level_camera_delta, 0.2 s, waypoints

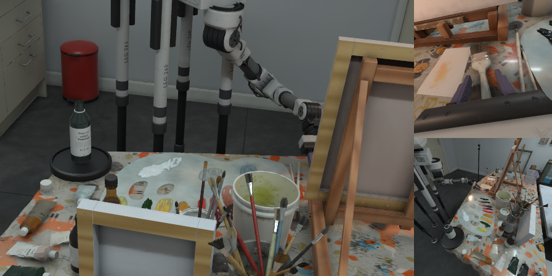R 441 924 1539, 14 50 -85, -99 0 -17, 52. Camera 1697, 4 48 88, 100 -8 0

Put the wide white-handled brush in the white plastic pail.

R500507499
